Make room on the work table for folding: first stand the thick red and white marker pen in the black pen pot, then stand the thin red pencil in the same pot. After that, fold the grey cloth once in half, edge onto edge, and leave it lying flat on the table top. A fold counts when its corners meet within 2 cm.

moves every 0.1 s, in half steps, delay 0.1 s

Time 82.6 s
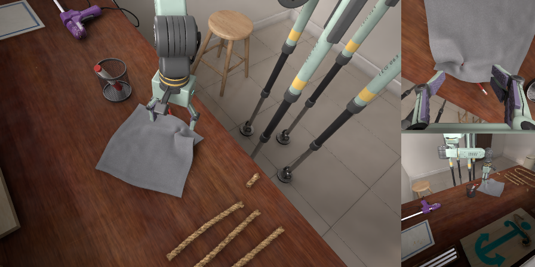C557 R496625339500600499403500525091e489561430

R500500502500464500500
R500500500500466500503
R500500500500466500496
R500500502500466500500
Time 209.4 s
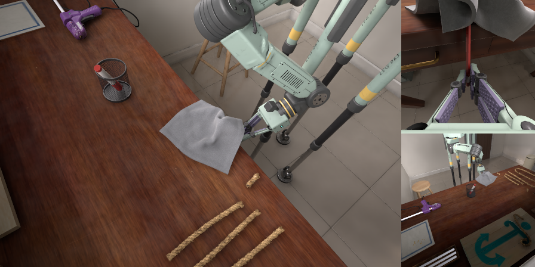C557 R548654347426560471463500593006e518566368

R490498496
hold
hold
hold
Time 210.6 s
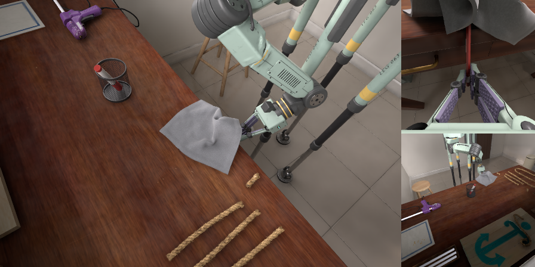C557 R546655346425559471464500593006e518567368

R504508503497500504500
R504510501
R502510500499502504500
R502510502
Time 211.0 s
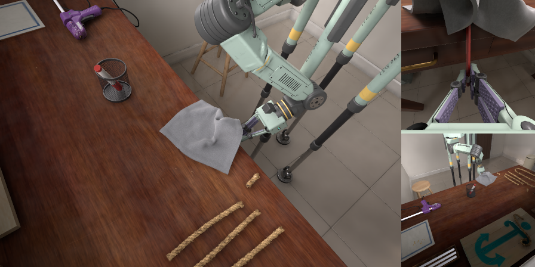C557 R547657347424557470464500593006e520570366

R502510502500500502500
R500510500498500502500
R500512500498500502500
R500512500500500502500e511506492
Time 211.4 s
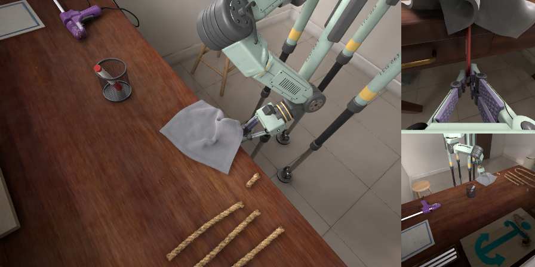C557 R547659347422555470464501593006e522573365

R500512500
R500510498500500502500
R500512498
R500512500
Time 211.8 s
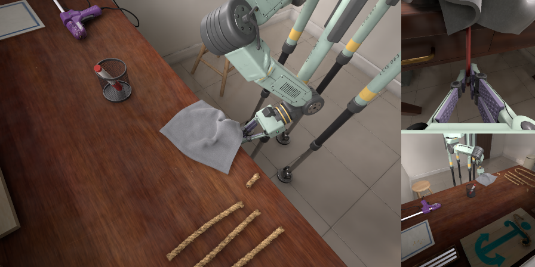C557 R547661347421553470464501593006e524574363

R500512500500500500500
R500512500
R502512500
R502510500
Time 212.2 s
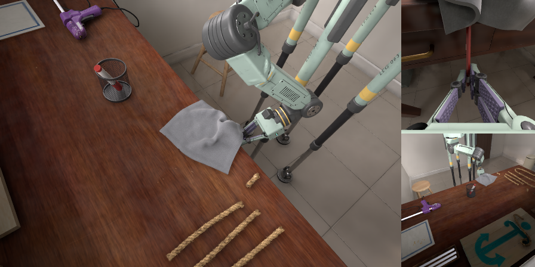C557 R547664347421553470465501594006e525577362

R502510500
R502512500
R504510503
R504510503
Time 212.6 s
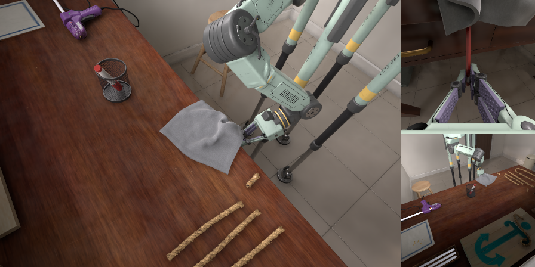C557 R548666347421553470465501594006e525579362

R502510500
R502510500
R502510500
R500506500
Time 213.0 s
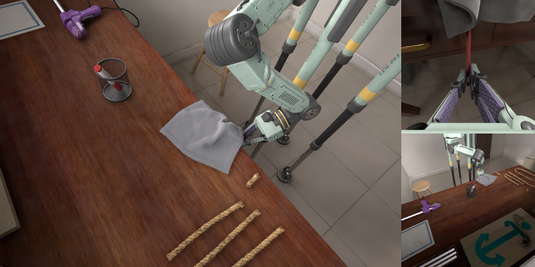C557 R549668348421553469465501594006e526581361

R500504500
hold
hold
hold
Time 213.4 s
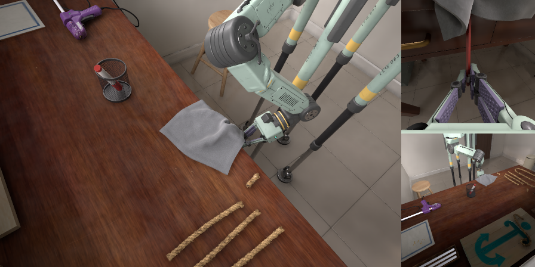C557 R549669348421553469465501594006e526581361

hold
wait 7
R498504500
R498506502502498498500
R498506502
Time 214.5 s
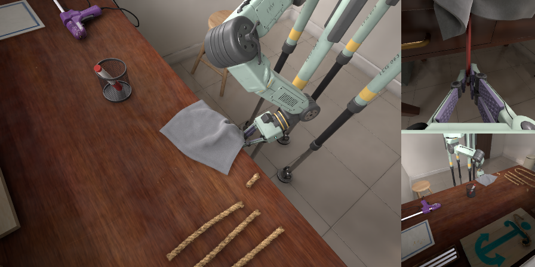C557 R549669348421553469464500593006e526581361

R500506500
R500508498
R500508500
R500506500
